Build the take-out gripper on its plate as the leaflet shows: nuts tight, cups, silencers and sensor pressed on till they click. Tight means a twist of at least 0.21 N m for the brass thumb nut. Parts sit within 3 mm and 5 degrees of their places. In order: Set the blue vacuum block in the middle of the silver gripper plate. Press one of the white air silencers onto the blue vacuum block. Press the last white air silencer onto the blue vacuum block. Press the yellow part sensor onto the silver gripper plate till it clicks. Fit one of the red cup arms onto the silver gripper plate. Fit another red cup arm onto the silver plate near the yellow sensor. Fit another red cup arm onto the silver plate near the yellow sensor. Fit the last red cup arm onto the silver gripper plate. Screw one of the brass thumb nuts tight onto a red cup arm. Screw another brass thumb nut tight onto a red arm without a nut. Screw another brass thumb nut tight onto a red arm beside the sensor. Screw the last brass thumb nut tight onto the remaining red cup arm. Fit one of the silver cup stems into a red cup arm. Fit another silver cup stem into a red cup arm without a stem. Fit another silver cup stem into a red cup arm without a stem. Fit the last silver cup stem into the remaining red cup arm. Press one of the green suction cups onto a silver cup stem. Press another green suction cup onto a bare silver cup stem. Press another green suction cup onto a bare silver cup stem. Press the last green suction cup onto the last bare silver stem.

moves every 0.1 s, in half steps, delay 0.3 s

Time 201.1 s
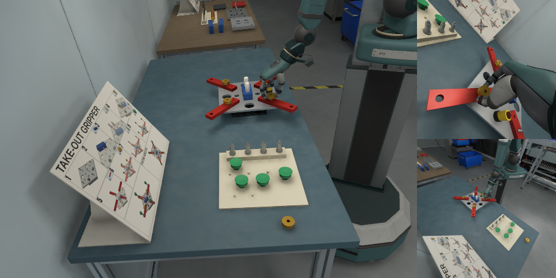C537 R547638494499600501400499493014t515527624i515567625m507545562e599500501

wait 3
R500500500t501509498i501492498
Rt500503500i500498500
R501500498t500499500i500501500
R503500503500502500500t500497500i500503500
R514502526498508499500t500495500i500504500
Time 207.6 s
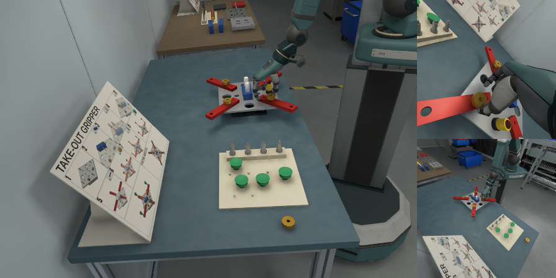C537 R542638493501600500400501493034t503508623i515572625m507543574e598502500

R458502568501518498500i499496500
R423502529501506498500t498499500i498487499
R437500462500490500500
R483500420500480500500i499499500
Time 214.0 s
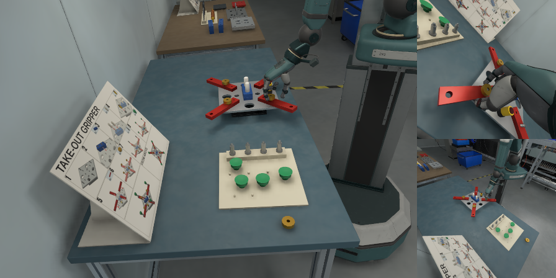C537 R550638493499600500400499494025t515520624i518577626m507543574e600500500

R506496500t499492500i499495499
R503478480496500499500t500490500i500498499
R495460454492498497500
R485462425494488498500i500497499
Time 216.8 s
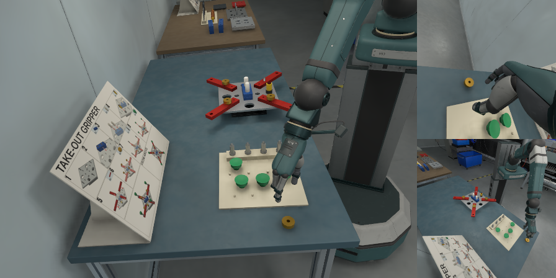C537 R536640376501600500431501427038t515510624i515583626m507543574e599530448

R501516498
hold
R500500500
hold
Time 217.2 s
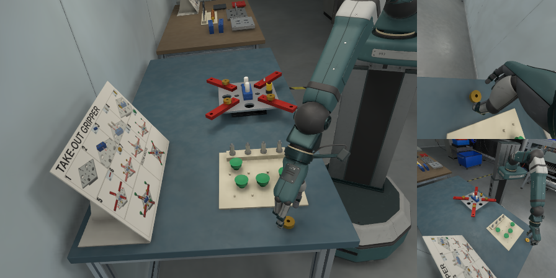C537 R535648366500600501434501425038t515510624i515583626m507543574e598542443

hold
R501516503t500506500i500495500
R503534503
R503540503
R502532501t500504500i500495500
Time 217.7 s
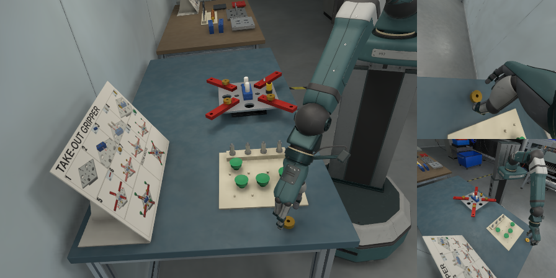C537 R535649366500600500434500425038t515510624i515583626m507543574e598542443

R500518500i500495500
Rt500503500i500495500
Rt500503500i500494500
Rt500504500i500494500
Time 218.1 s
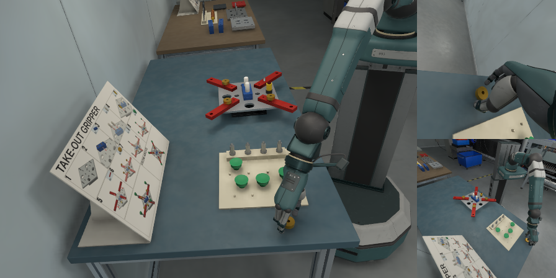C537 R536655366500600500434500425030t515516624i515578626m507543574e597547442

Ri500494500
Rt500504500i500494500
Rt500504500i500494500
Rt500504500i500494500
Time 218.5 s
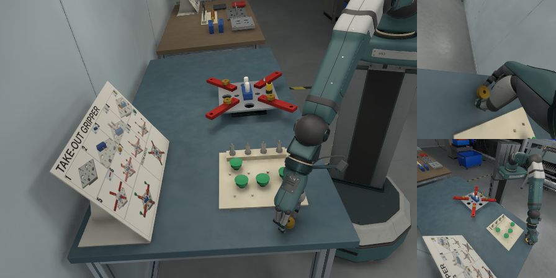C537 R536656366500600500434500425022t515520624i516571626m507543574e597547441

Rt500501500i500499499
R500500500500500500500t500504499i500494498
Rt500509498i501489497m500500497
Rt501513497i502486496
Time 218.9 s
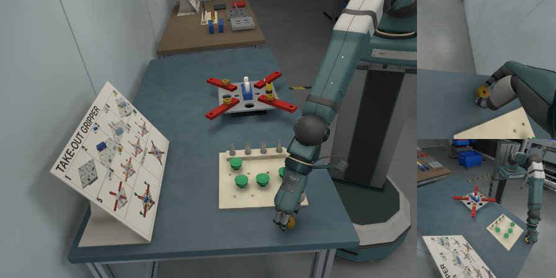C537 R536656366500600500434500425016t515523624i515565626m507543574e597547441

R499494502m500500497
R501468504t501514497i502487496m500500497
R502440511m500500497
R509434543500504500500m500500497
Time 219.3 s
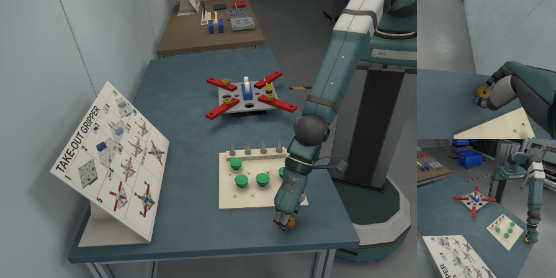C537 R536656366500600500434500425015t515524624i515563625m507544571e597547441

R517444575500508500500
R520458596501508498500m500500497
R522466603501510498500
R521470604501510498500m500500497
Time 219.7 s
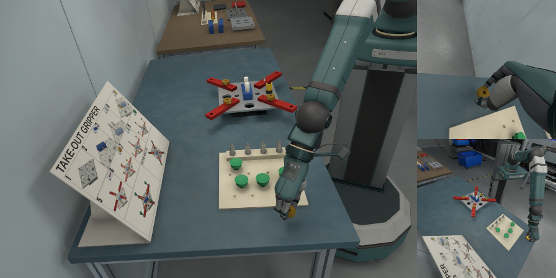C537 R537647370500600500433500426015t515524624i515563625m507544568e598537444

R521470604503510499500
R521470606503510499500
R521470606500512500500m500501498
R521470606500514500500
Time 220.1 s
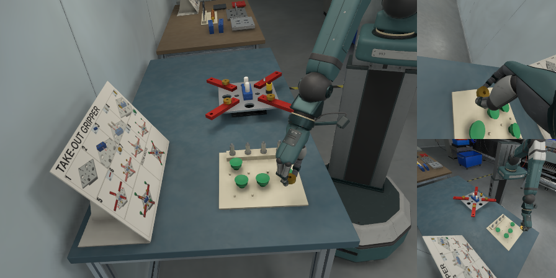C537 R541639390500600499428499431015t515524624i515563625m507544565e601520454

R521470606503514499500
R521470606503514499500
R519470606503516499500
R520470608501518498500
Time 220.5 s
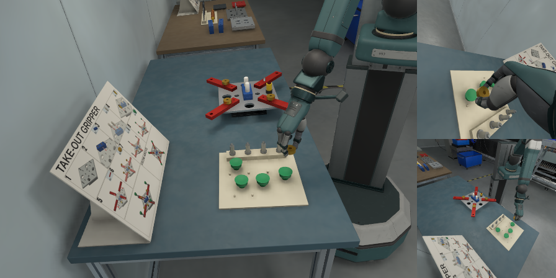C537 R545633412499600499422499437015t515524624i515563625m507545563e605508465

R518470608501518498500
R514474608503520499500
R507478610503522499500
R497484613502524501500
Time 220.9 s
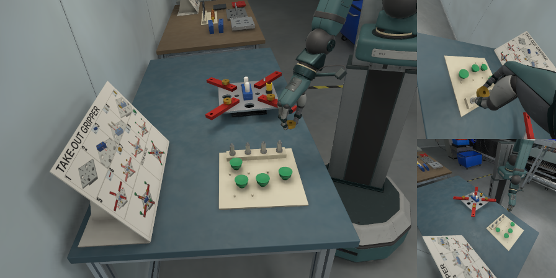C537 R550626433500600499416499446015t515524624i515563625m507545562e610498477

R487490614502526501500
R476498614503528499500
R468504614501530498500
R466508613500530500500
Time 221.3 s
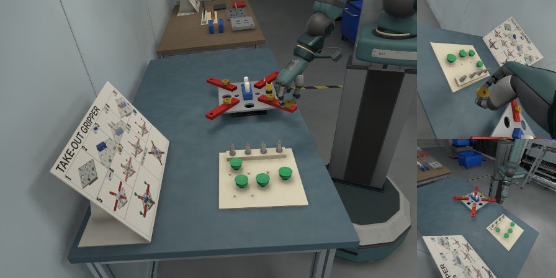C537 R552622455500600499408500460015t515524624i515563625m507545562e616492488

R469510616502530501500
R475510618502530501500
R481510618502530501500
R487512618502528501500
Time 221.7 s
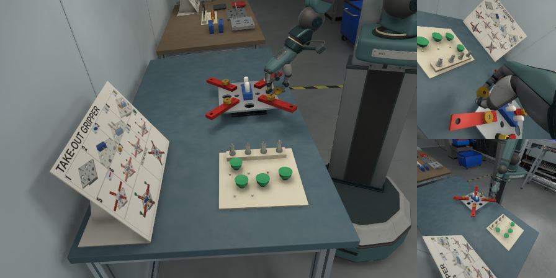C537 R547622477500600499402500480015t515524624i515563625m507545562e614491496

R494512618502528501500
R502510619502530501500
R508510619502530501500
R514512619502530501500
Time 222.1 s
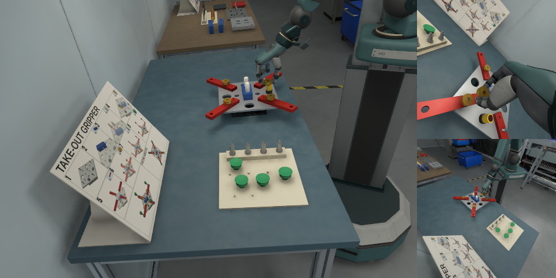C537 R543624500500600500400500500015t515524624i515563625m507545562e611493504

R516516613503528499500
R515530587501520498500
R510544556503512499500
R507534530502506501500
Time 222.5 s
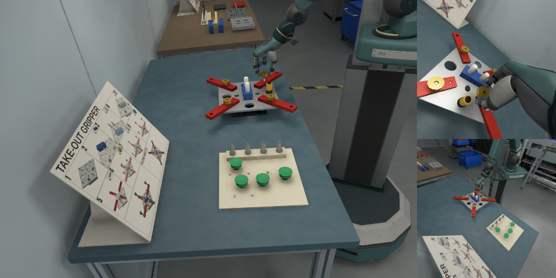C537 R544626522500600500402500521015t515524624i515563625m507545562e610494512

hold
hold
hold
hold
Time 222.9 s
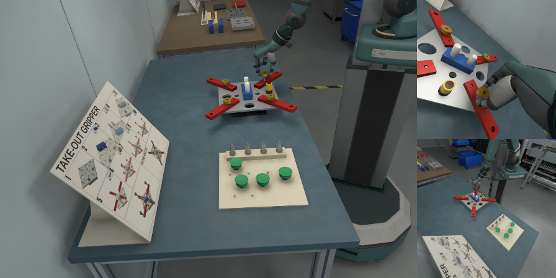C537 R546633534500600500405500531015t515524624i515563625m507545562e605498519

R499500502
hold
hold
hold
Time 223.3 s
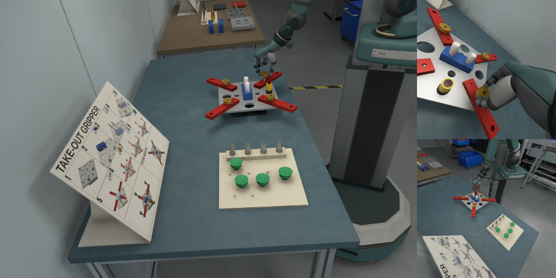C537 R546633535500600500405500531015t515524624i515563625m507545562e605498519

R497504501
R497508501
R497510501
R500510500
R500510500
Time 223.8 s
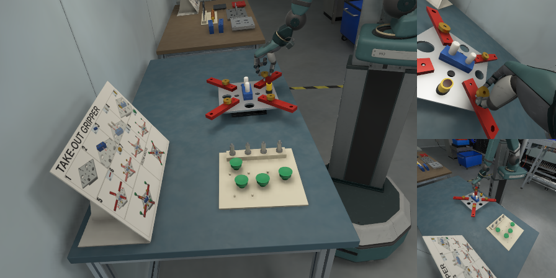C537 R546634535500600500405500531015t515524624i515563625m507545562e604499520

R500512500
R500512500
R500510500
R500506500
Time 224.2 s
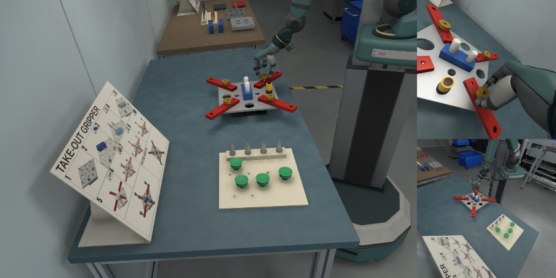C537 R546636535500600500405500531015t515524624i515563625m507545562e602500520

R500500500
hold
R500500500
Rt500513497
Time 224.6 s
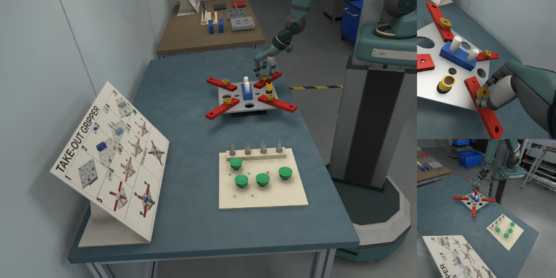C537 R546637535500600500405500531015t515524624i515563625m507545562e601501521

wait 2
Rt500508498i501493498
Rt500501500i500499500
Rt500498500i500502500
R503500503500502500500t500496500i500504500
R526502517500508500500t500494500i500509500m500500502
R540502533500514500500t500496500i500509500m500499506
R500502538t501500500m499500507
R447500526500502500500t500502500i500501500m499500506
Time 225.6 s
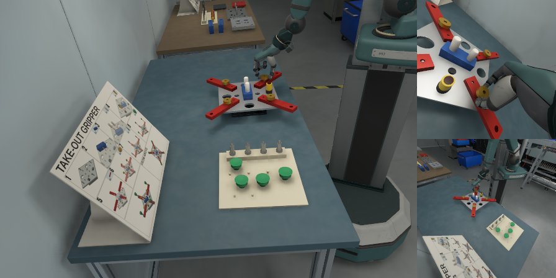C537 R546637536500600500405500532020t515521624i515567625m507545562e601501521

R431502479500488500500m499500506
R458500431500480500500
R518498422500484500500t508506501i500499500m500500502
R562498449t516514502m500500502
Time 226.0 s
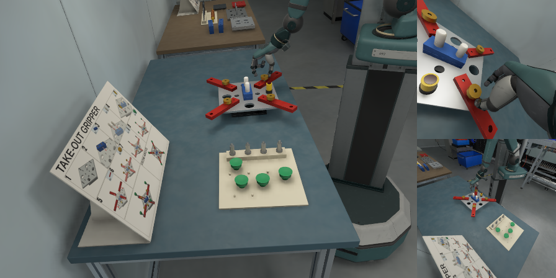C537 R543638541500600500407500536027t513518624i515574625m506544570e601502524

R573502516499512502500t508510500
R546500571499522502500t502502500
R489502576499518497500t500499499
R438500551501506498500i499488499
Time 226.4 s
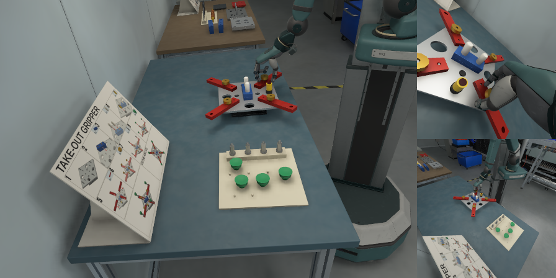C537 R549638530500600500404500528023t515520625i515574626m506544574e601501518

R426500487500490500500t499499500i500496500
R454500431500480500500i500499500
R516498423502482501500
R563498452501494503500t516514501
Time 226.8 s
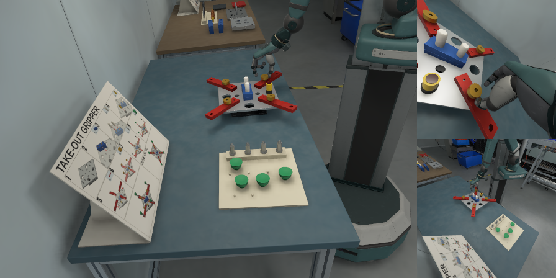C537 R543638541500600500407500536024t514519624i515573625m506544574e601502524

R575502517500512500500t507509500
R548500571498522499500t501502500
R486502578499518497500i499495499
R438500551500506500500i499488499
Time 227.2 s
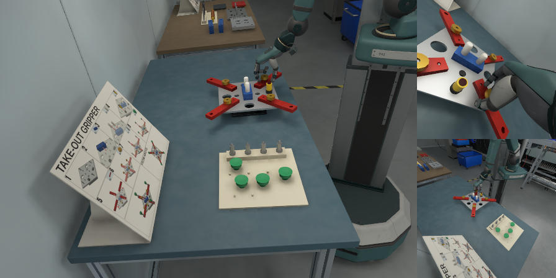C537 R549638530500600500404500528023t516520624i515573626m506544574e601501518

R426500487500490500500t499499500i500496500
R456500432500480500500i499500500
R516498423499484502500
R563498452t516514501
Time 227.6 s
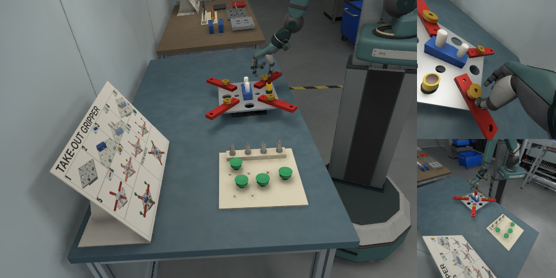C537 R543638541500600500407500536024t513519625i516573625m506544574e601502523

R574502519500510500500t507509500
R547500573500522500500t502502500
R486502578499518497500t499499500i499495499
R438500551498506499500i499488499
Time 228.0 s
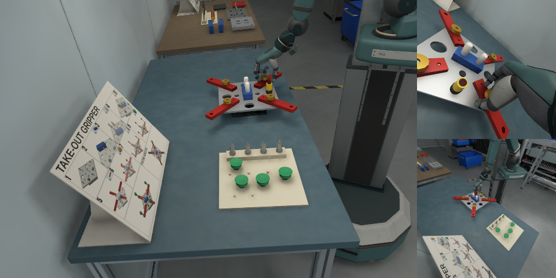C537 R549638530500600500404500528023t515520624i515573625m506544574e601501518

R427500486500490500500i500496500
R456500432500480500500i500499500
R518498424502482501500t509505500i500501500
R563498452501494503500t516514501
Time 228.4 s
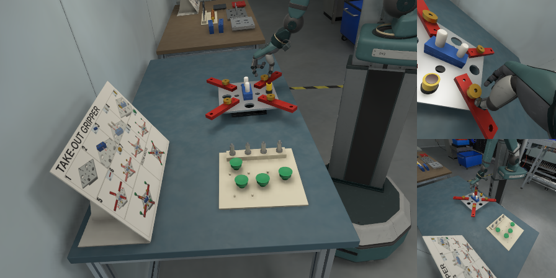C537 R543638541500600499407500536024t513519625i515573625m506544574e601502524

R572502518499512502500
R545500572497524501500t501502500
R486502578499518497500t499499500
R438500551i499488499
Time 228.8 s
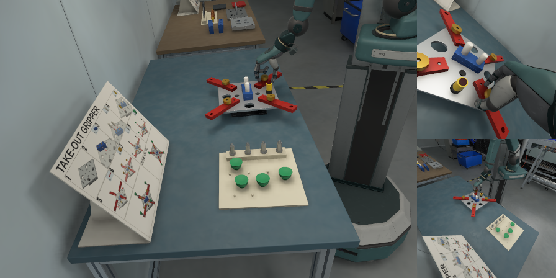C537 R549638530500600500404500528023t516520624i515573625m506544574e601501518

R427500486500490500500i500496500
R456500432502480501500i500499500
R516498423502482501500
R563498452t516514501
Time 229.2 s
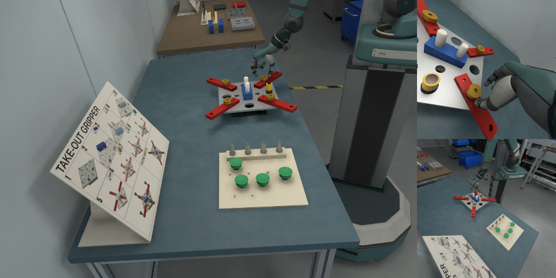C537 R543638541500600499407500537024t514519624i515573625m506544574e601502524

R575502517500512500500
R548500571497524501500t501502500
R486502578498518499500
R438500551i499488499
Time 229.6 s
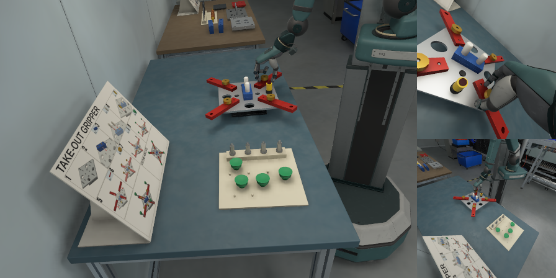C537 R549638530500600501404500528023t516520624i515573625m506544574e601501518

R426498487501490498500t499499500i500496500
R455500434501480498500i500499500
R516498423502482501500t508505500
R563498452501494503500t516514501i500501500
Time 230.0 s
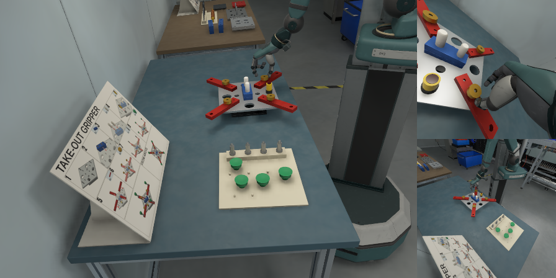C537 R544638541500600499407500537024t513519624i515573625m506544574e601502523

R575502517499512502500t507509500
R546500571497524501500t501502500
R486502578499518497500i499495499
R438500551501506498500i498488499
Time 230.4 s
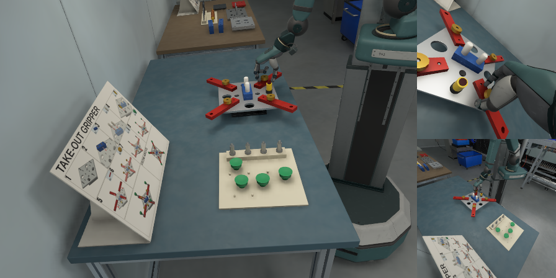C537 R549638530500600500404500528023t516520624i516573625m506544574e601501518

R426500487500490500500t499499500i499496500
R456500432500480500500i499499500
R516498423502482501500
R563498452501494503500t516514501
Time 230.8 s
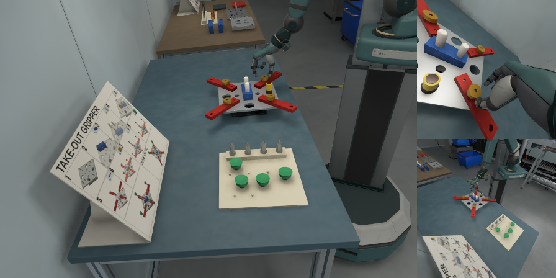C537 R544638541500600499407500536024t513519624i515573625m506544574e601502523

R574502519499512502500
R546500571497524501500t501502500
R486502578499518497500t499499500
R438500551501506498500i499488499
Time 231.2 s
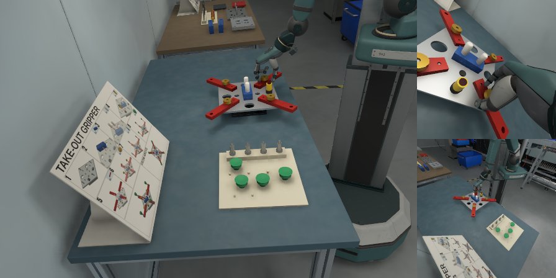C537 R549638530500600500404500528023t515520624i515573625m506544574e601501518

R426500487500490500500i500496500
R456500432500480500500i500499500
R518498424502482501500i500501500
R563498452501494503500t516514501
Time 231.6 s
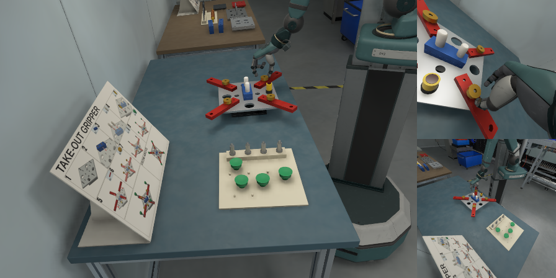C537 R543638541500600500407500536024t513519624i515573625m506544574e601502524

R572502518500512500500t507509500
R546500571498524499500t502502500
R488502578t500499500
R438500551i499488499
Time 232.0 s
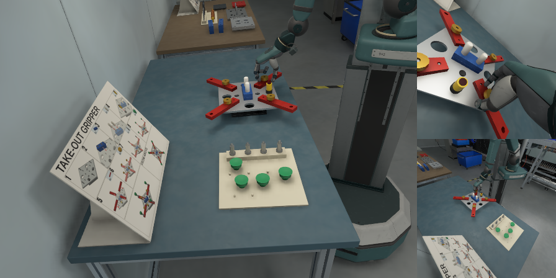C537 R549638530500600500404500528023t515520624i515573625m506544574e601501518

R427500486500490500500t499499500i500496500
R454500431502480501500i500499500
R515498425501482503500
R560498449t516514501
